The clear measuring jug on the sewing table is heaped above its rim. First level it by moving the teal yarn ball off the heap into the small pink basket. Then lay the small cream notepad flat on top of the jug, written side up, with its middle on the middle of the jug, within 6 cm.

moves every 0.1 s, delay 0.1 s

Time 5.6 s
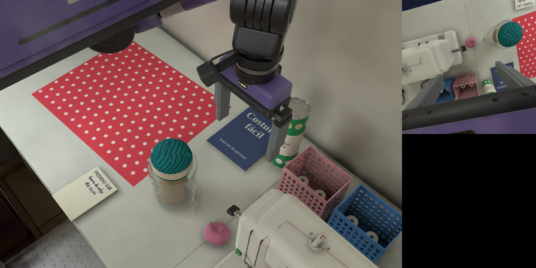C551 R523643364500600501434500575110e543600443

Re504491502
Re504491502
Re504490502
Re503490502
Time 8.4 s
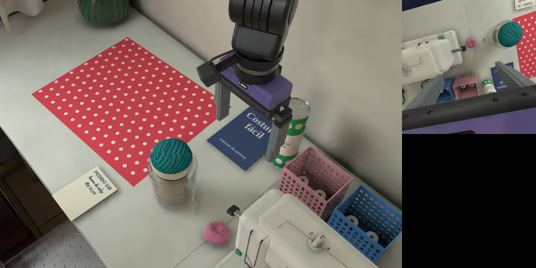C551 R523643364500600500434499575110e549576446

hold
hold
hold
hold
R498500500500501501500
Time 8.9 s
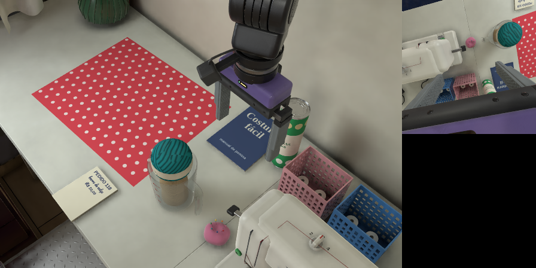C551 R523643365500600500434500575110e549576446

R495502501
R492506502500502503500
R489511503500504505500
R486515504501505507500
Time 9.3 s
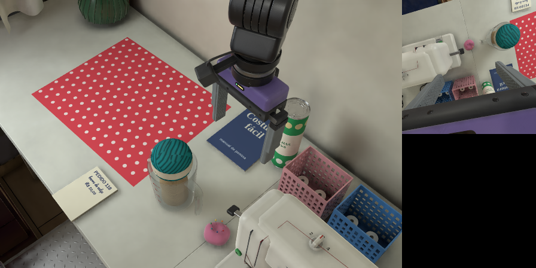C551 R520646365495600501437496578110e549580447

R482518506501506509500
R478521507500507511500
R476522507500508512500e497525507
R476523507499509513500e496524508
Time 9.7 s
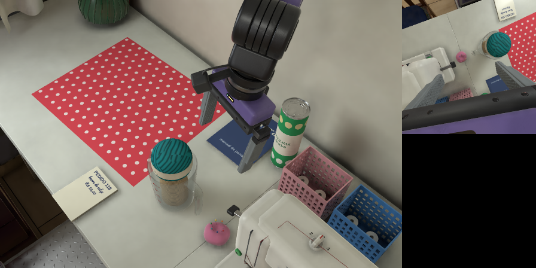C551 R512654368482598503446488583110e548587448

R477523508499509514500e494529508
R477522509499509514500e493531508
R477521510498509514500e492528510
R479519510497508514500
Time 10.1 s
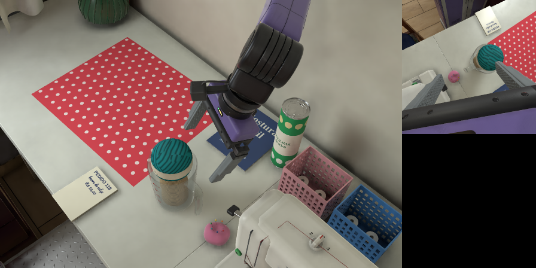C551 R502665372462592505462479590110e546600451

R480517510497508514500
R481516511497508514500
R482515511496508514500
R484514511496508514500
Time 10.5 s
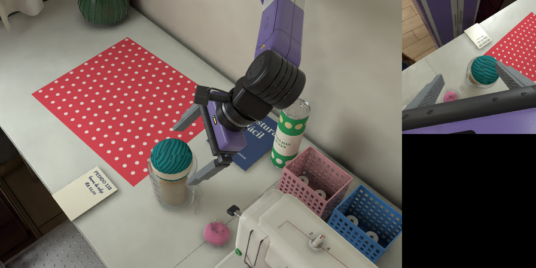C551 R493674377441580507481477595110e540615457

R487513511496507514500
R488512510495506514500
R489511510495506514500
R490510512495507514500
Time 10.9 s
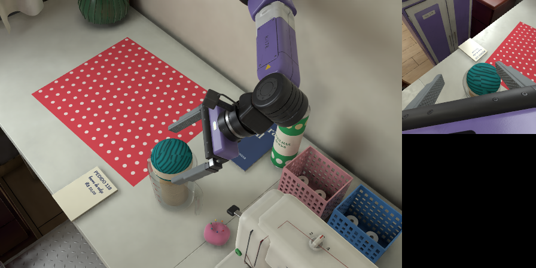C551 R488679381427568509494481598110e535623460

R493509513494506514500
R495508512494505514500
R496507511494505513500
R498505511495504511500e493510501
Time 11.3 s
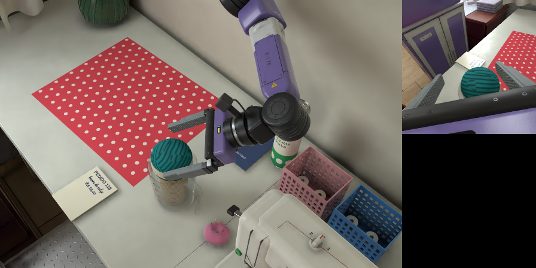C551 R485683387414551510506490599110e529631462

R499504510496503510500e495507500
R500503508496502508500
R500502506497502506500
R500500504498502504500e501500498
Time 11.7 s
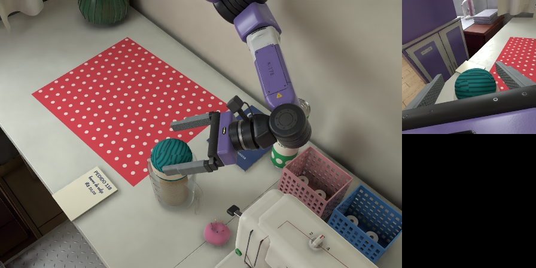C551 R485685391408539511511498599110e526636463

R500499502e504495499
R501500501e503496500
R500499500500500500500e501499500
Re501500500
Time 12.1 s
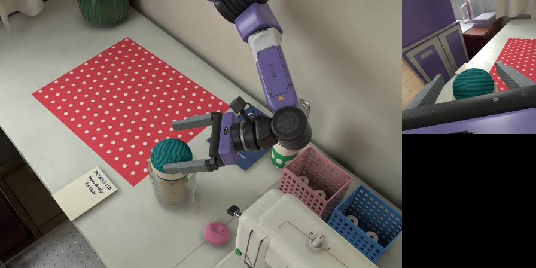C551 R486686392408536512512500599110e527635462

hold
R499500500
R499501500
R499502500
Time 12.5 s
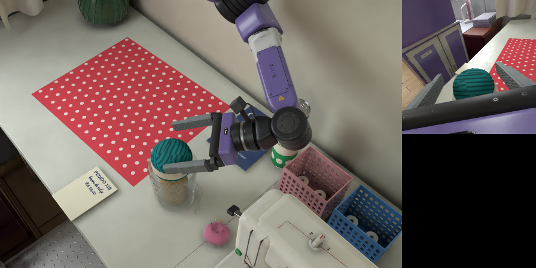C551 R486686392408536512512499599110e527635462

R498503501
R498504501
R498505500
R498505500
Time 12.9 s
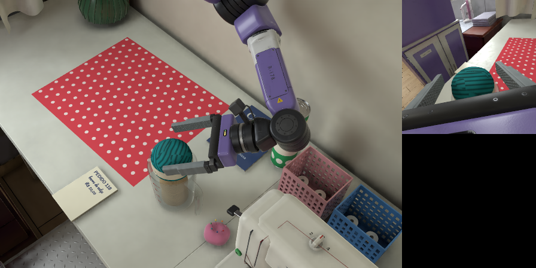C551 R485688392408536511512499599110e526636462

R498504500
R498504500
R499504500
R499504500
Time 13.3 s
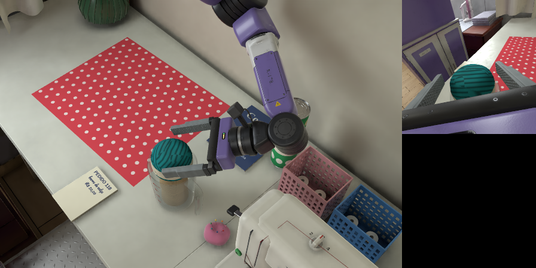C551 R485691392408536512512499599110e526637461

R498505500
R498505500
R499504500
R499504500
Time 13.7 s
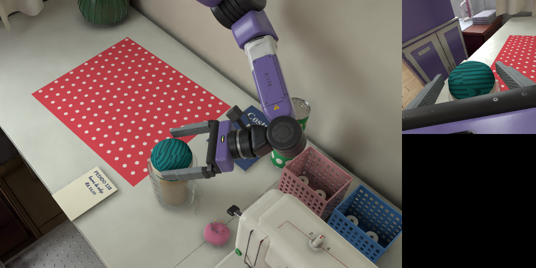C551 R484693392408536512512499599110e525638460

R498505500
R498505500
R498504500
R499504500
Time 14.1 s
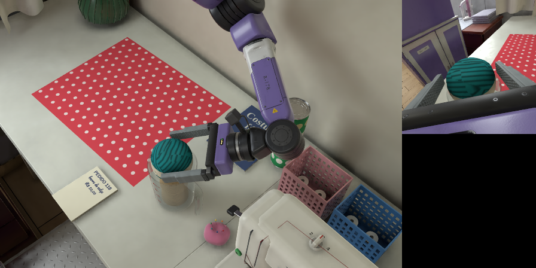C551 R484695392408536512512499599110e524639460

R499505500
R498504501
R498503501
R499503500
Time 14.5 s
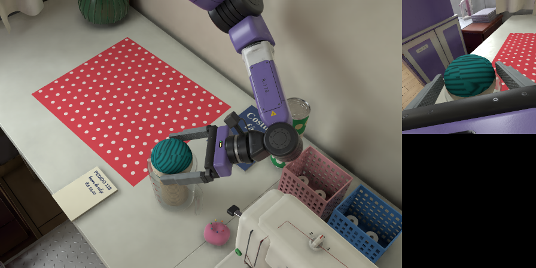C551 R483698392408536512512499599110e523640459

hold
hold
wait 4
R499498500
hold
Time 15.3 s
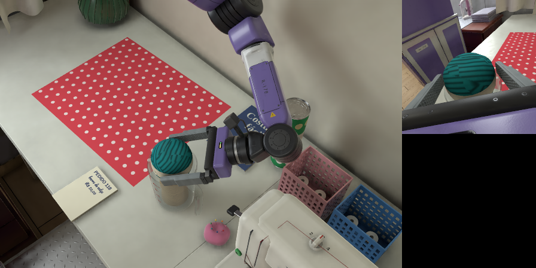C551 R483698392408536512512499599110e523640459

hold
hold
R500499500500500500493
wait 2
R499499500500500500493
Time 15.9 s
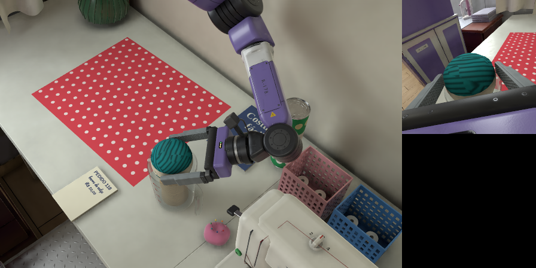C551 R483698392408536512512499599103e523640459

hold
R499499500500500500493
hold
R499499500500500500493
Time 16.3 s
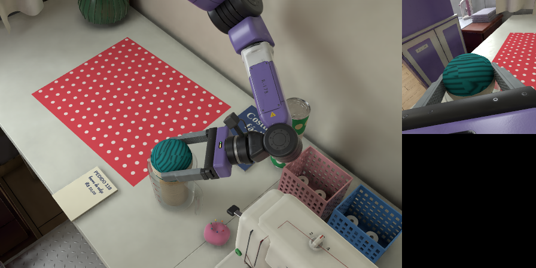C551 R483698392408536512512499599089e523640459

hold
hold
hold
R500499500500500500493
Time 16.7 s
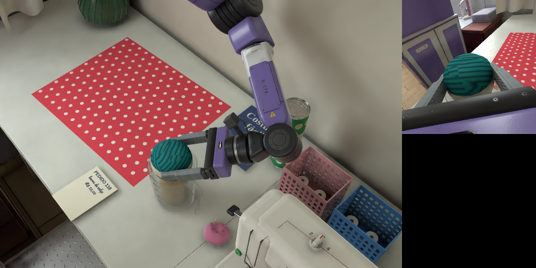C551 R483698392407536512512499599085e523640459

hold
hold
R499499500500500500493
R499498500
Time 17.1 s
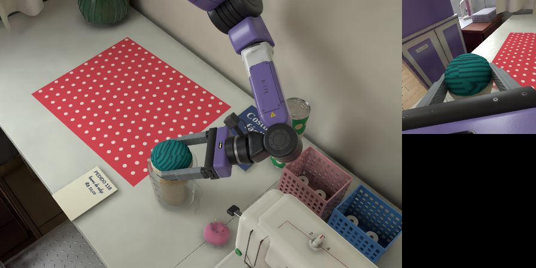C551 R483698392407536512512499599081e523640459

R500497500
R500494500
R499491500500500500495e504494501
R499488500500500500504
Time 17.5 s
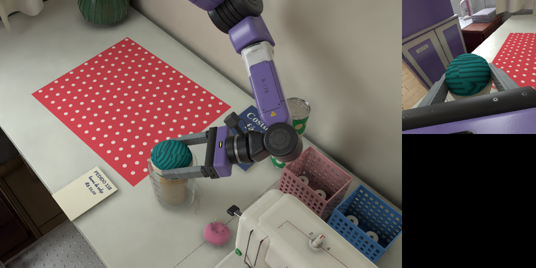C551 R483697392407536512512499599078e523640460

R500485499
R499483499500500500504
R499483500
R500484500500500500504
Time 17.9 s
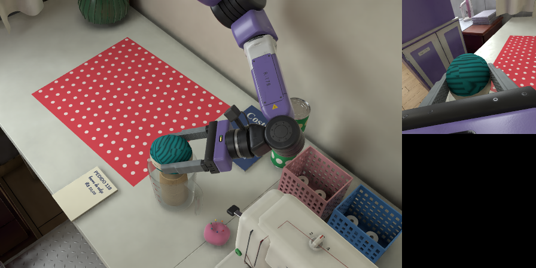C551 R483691392408536512512499599075e525637461

R502486500501500500500
R504489501502500498504
R506492501502500497500
R510495500503500495504
